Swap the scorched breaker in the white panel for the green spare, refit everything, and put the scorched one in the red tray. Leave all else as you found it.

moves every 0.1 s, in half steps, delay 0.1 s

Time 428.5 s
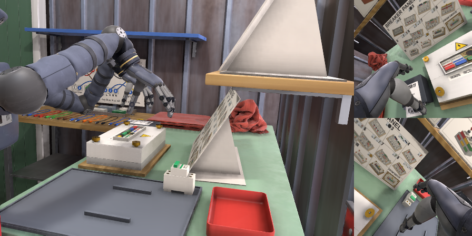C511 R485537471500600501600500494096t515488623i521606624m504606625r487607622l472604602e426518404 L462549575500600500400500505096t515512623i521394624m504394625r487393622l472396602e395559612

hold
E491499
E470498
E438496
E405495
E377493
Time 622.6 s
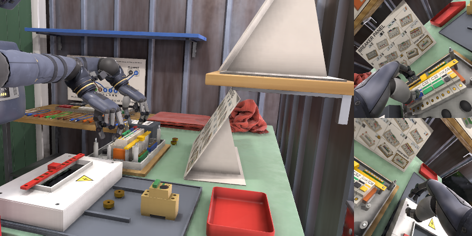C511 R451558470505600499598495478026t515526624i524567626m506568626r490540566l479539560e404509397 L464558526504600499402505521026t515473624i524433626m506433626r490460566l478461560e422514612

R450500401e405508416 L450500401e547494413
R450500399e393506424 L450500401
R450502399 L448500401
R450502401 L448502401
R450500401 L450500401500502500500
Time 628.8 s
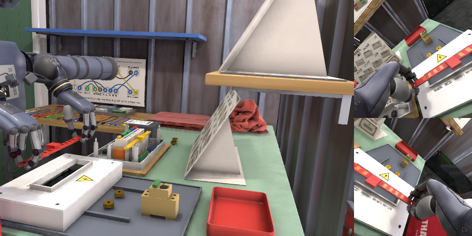C511 R423558412504600499598495479011t515533624i523559625m506559625r490543556l478542551e329516372 L435558468504600499402504521011t515467624i524441626m507441625r490457556l478458550e435512551

Rt501515495i499492497m500493497 Lt501485495i498508497m499507497
R500500504t501514496i499493498m500494497 L500500504t501487496i499507498
R505500516t501513496 L505500516m500506497
R510500529 L510500531
R521498555 L517498555t501488497i499506498m500506498
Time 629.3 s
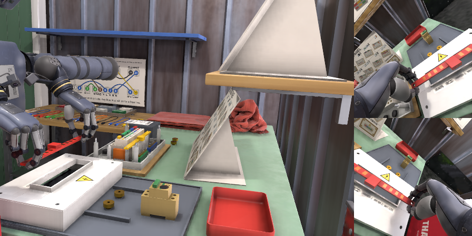C511 R424558415504600499598496479011t515533624i524559625m506559625r490543556l478542551e333515372 L436558471505600499402505521011t515467624i524441626m506441625r490457556l478458550e435512554

R530498574t501512497m500495498 L523498579
R538498592i499494498 L530500594t500489497m500505498e502496598
R538498598e637486512 L530500600t500490497i499505498
R530498602t501511497e640482524 L530498600t500492498m500503499
R522498603t501510497i499495498m500496498e639480540 L530498598t499493498i499504499l500500501
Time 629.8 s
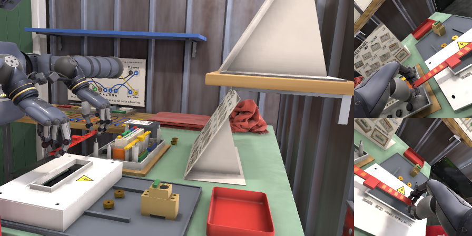C511 R432558438504600499598495479011t515533624i524559625m506560625r490543556l478542551e364512374 L443558495505600499402505521012t516468624i524441625m507441625r490457556l478458550e435512580

R520500603t501508498i499496499e633484550 L530500600m499502499r500501501
R524498603m500497499e630486564 L530500600t500494498i499503499
R526500603e623486575 L530500600r500501502l501501502
R528498603 L530498600
R530498600t500507498r500500501l500500501 L528498601t501491498i499504499m500504499
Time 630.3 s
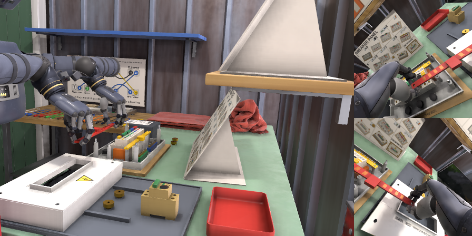C511 R438558465504600499598496478012t515533624i523559626m506560625r490543556l478542551e398508391 L451558522504600499402505521012t515468624i524441625m506441625r490458558l478459552e423513609

R530498600t500506498i500496499m500497499 L528498601t501487496i499506498m500506498r500500499
R528500601m500498499r500500502 L530498600t501485496i499507498l500499499
R528502599t501505499i500497499l501499501e566494594 L530502598t501486496r500499498
R528510593t501507498i499496498m500497499r500499501l501499501 L528510593t501488497
R525516583t501508498 L523516583t501489497i499506498l500500499e435502554
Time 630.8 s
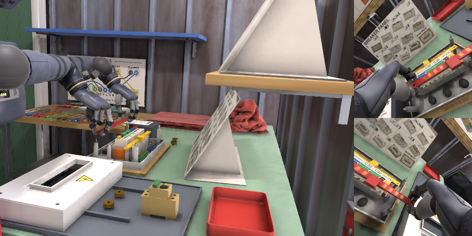C511 R446559492504600499598496479012t515532624i524559626m507560625r490542558l478541552e417508417 L458559548504600499402504521011t515467624i524441626m506441626r490457556l478458552e404515631

R518526561t501509498r500500499l500501500 L518524559t501491497i499505498m500504498
R510530537t501511497i499494498m499495498r500501498l500501499 L512530535t500493498i499504499
R505526514t501512496 L505528514t500494498i499503499m500503499r500500501l501500501
R502518502l500500499 L500518504t501493498r500501501
R500508500 Lt501492498i500504499
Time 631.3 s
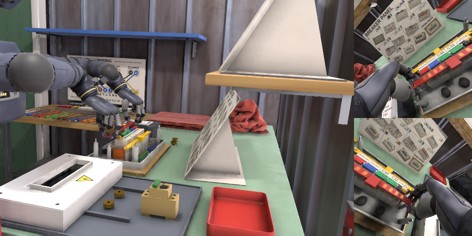C511 R449565501504600499598496479011t515533624i523559625m506560625r490543557l478542552e421512426 L461565558504600499402504521012t515468624i523441626m506441626r490457557l478459552e397517636

Ri499493498 Lt501491498
Rt501513496m500494497 L500500500i499505498m500504498r500499499
Rt502514496i499492498m500493497 Ll500500499
Lt500493498
Li500503499m499503499l501500500
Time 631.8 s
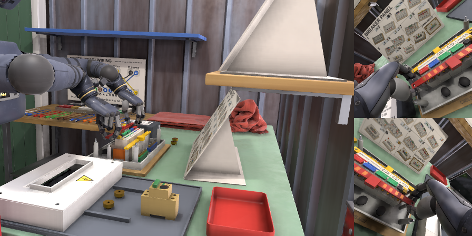C511 R449565501504600499598495479011t516533624i524559626m506559625r490543556l478541551e421512426 L461565558504600499402504521012t515468624i523441625m507441625r490457556l478459551e397517636

Rt501513496i499493498m499495498 Lt500492498i500504499r500500501l500500501
Rt501511497i499494498 L498500496t501490497
Rt501510497i499495498m500496498 Lm500504498r499500500l500500499
Rt501509498 L500498498
Rt501508498m500497499 Lt501491498r500500499
hold
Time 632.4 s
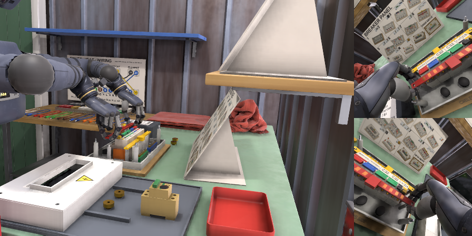C511 R449565501504600499598495479012t515532624i524559625m507559625r490543556l478541551e421512426 L461565558504600499402504521012t515468624i524441625m506441625r490457557l478459551e397517636

R500500500t501509497 L500502500
R500502500
R502508500 L502506498
R502514500t501510497m500496498 L502512498t501492498m500503499l500500501
R502516500t502513496i499494498m500495498 L502518500t501493498i499504499r500500501
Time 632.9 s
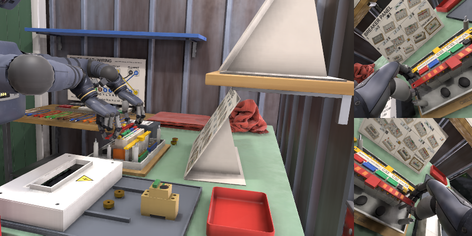C511 R449567501504600499598496479012t515532624i524559625m506560625r490543556l478541551e421513426 L461567557504600499402504521012t515468624i524441625m506441625r490457556l478459551e398517635

R500518500t502514496i499493498m500494498 L502520500l501500502
R500520500t502515496 L502518498t501494498i499503499r500501501
R500518500t502514496 L500516498m500502499r500501501l501501502
R500512502t502513496 L500512500r500501502
R500506502t501510497i499493498m500495498r500501499 L500508500t501491498i500504499m500504499r500500501
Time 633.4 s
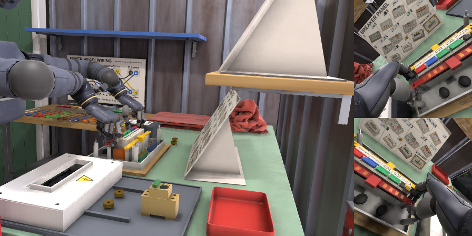C511 R449572501504600499598495479011t515533624i524559626m506560626r490543556l478541551e422516426 L462571557504600499402504521012t515468624i523441626m506441626r490458559l479459553e398519635

Rt501508498i499494498m500496498 Lt502488497i499506498m500505498r500500499l500499499
Rt501507498i499495498m500497498 Lt502487497i499507498m499506498r499499498
R498500500t501506498r500499500 Lt502489497i499506498l500499498
Ri499496499m499498499r500499501l501500501 Lt502490497m499505498r500499498
Rt501508498i499495499m499496499 Lt501492498i499504499m500504499
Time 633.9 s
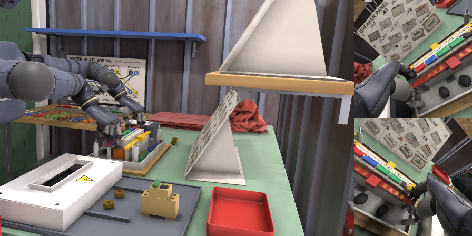C511 R449572501504600499598495479012t515533624i524560625m507560625r490543556l478541551e422516426 L462572557504600499402504521012t515467624i524441626m506441626r490457557l478458552e398519635

Rt502513497i499493498m499494498 L498500500t501495499i499503499m500503499r500500501
R500502500t502514496i498491497m500493497 L498502500m500502499r500501502l500501502
R500504500t502513496l500500499 L500504500t501496499i500503499r500501503
R500506500t502510497i499493498m500495498r499501499 L500506500t501497499i500502499r500501503l501501503
R500506500t501508498i499494498m500496499 L500506500m500502499r500501503l501501503
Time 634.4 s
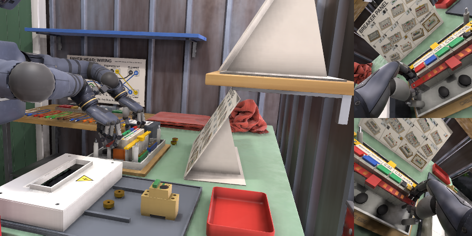C511 R449573501505600499598495479011t516533624i523559626m506560625r490543557l478541551e422516426 L462573557505600499402505521013t515468625i524441626m506441626r490458559l478460554e398520635

Ri500495498m500497499 L498506500t501496499
R498506500t501507498 Lt501492498i499504499m500504499l500500501
Rt501506499r500499501l500500501 Lt502488496i499507498m500506497r500499498l500499498
Ri499495499 Lt502486496m500507497
R498502502t501507498l501500501 L500500500t502488496r500500497
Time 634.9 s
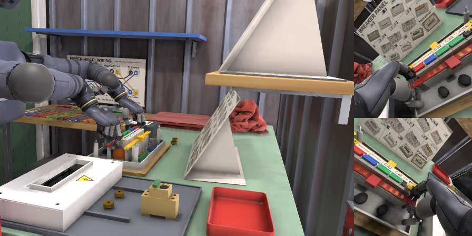C511 R449573501505600499598495478012t515533625i524560625m507560625r490542557l478541552e422517426 L462573557505600499402505521011t515467624i524441625m506441626r490458560l478459554e398520635

R498498502 L500496500i499508498r500499497l500499498
R498496500t501506498 L500494500
R500496500t501504499i499496498m500498499r500500501l500500501 L498492500i499507498r500499498l500499498
R498494500l500499501 L498492500
R498494502r500499502
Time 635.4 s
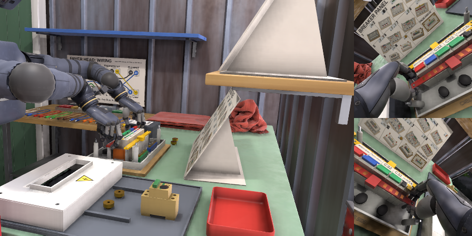C511 R449573501504600499598496479013t516532624i523560625m507560626r490542558l478541553e421516426 L462573557504600499402504521011t516467624i524441626m506441626r490457557l478458552e398520635

Rt501508498i499494499m499496499r500500501e502488502 Lt501489497m499506498r499499499
Rt501511497i499493498m499494498r500500499l501501499 Lt501490497i499506498
Rr500501498
R498496500t502510497m500495498r500501498 Lt501491498m500505498
R498498500t502507498i500495498m500497498l500500499 Lt500492498i499505498
R498500500 L498498500t500493498m500504498r500501500
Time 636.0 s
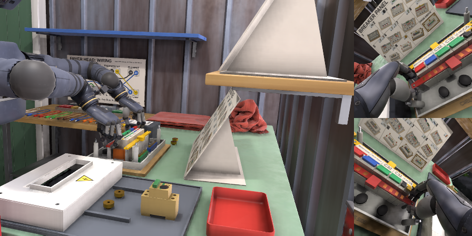C511 R449572501504600499598496479012t516533624i523559626m506560626r490543557l479541552e422515426 L462572557504600499402504521012t515468624i524441626m506441626r489457556l478458551e398520635

Rt501503499i500498499m500499499 L498500500t500496499i499502499m500502499
R498500500t500501500i499500500m500500501l500500501 Lt501500500i500500501m499500500r500499500
Rt500499500i499501500m500501500 Lt500501500i500498500m500498500r500499500
Rt500497500i499503500m500502500 Lt500503500i500497500m500497500
Rt500496500i500504500m500504500 Lt500504500i500496500m500496500
Rt500494500i500506500m500507500r500500502l501500501 Lt500506500i500493500m500493500r500501502l500501501
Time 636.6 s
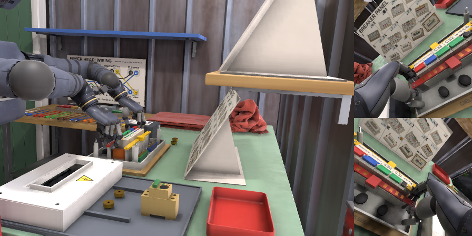C511 R449572501505600499598495479018t515530625i523563625m506563626r490543557l478541552e422515426 L462572557504600499402505521018t515471624i524437626m506437626r490457556l478458551e398520635

Rt500496500m500505500l501499504 L500500498t500503500r500503504l501502505
Rt500498500r500497504l500500503 Li500497499m500497499r500501503l500501503
Rr500499503l500498505 Lr500503504l501501505
Lr500502504l501501504
Ri501500500r500500502
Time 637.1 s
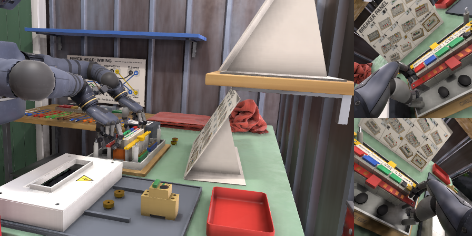C511 R449573501504600499598495479027t515526625i523567626m506568626r490541562l478539558e422515426 L462572557504600499402504521026t515474624i524432625m506432625r490460562l479460557e398520635

Rr500500502l501500502 Lr500500502l500500502
Rr500500502 Lr500500502l500500501
Rr500500502 Ll500500501
Rr500500502 Lr500499502
hold
Rr500499501 L500500502
Rr500499501
L498500502
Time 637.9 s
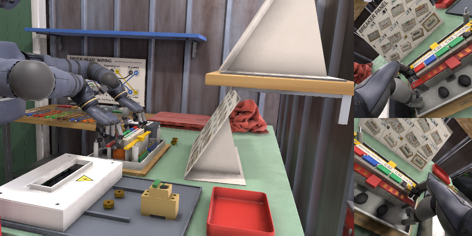C511 R449573501504600499598495479026t515526625i524567626m506568626r490541565l479539560e422515426 L462572557504600499402504521026t515474624i524432625m506432625r490460566l478461560e398520635

hold
hold
hold
R500494500 L500494500
R500484500 L500488500
R498468496 L500474500
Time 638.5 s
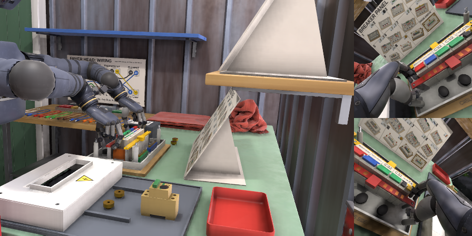C511 R449572501504600499598496479026t515526625i524567626m506568626r490540566l479539560e422515426 L462572558504600499402504521026t515474624i524432625m506432625r490460566l478461560e398519635

R495456490t500498500i500502500m500502500 L504464502
R492448472 L515454509
R489450451500500502500t500497500i500503500m500503500 L527450518500500502500t500501500i500499500e500476502
R484460427500500504500t500496500i500504500m500504500 L544456529
R477474411t500497500 L558466537500500502500t500502500i500499500m500499500
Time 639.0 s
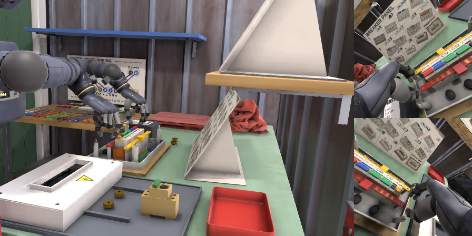C511 R447560494504600499598496479031t515523625i524570626m506570626r490540566l479539560e417509416 L466561561504600499402504521027t515474624i524432625m506432625r490460566l478461560e397515635

R474486403500500504500t500495500i500505500m500505500e438490403 L567478544t500501500
R476492401t500497500i500503500m500502500 L573486548500500502500t500501500i500499500m500498500
R476498399500500504500t500494500i500506500m500506500 L575496552t500501500
R474502399500500504500t500498500i500502500m500502500 L577500552t500502500i500498500m500498500
R474502399500500504500t500493500i500507500m500507500 L577502552502500500500
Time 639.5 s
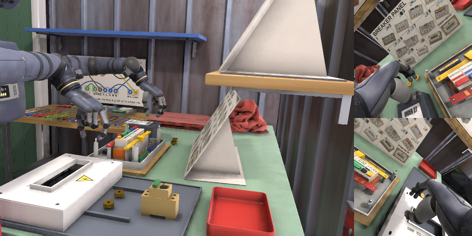C511 R441557468501600500598499479044t515517625i524577626m506577626r490540566l479539560e397509391 L484557573502600499402502521030t515476624i524431625m506430625r490460566l478461560e401515633

R474502401t500497500i500502500m500502500e393504426 L575500550502500502500
R476502405500500504500t500492500i500507500m500507500 L569500546
R479502413t500497500i500502500m500502500 L561500540e527496478
R484502435t500495500i500505500m500506500 L544502531500500500500e521496483
R490500459500502502500 L529502520e515498489
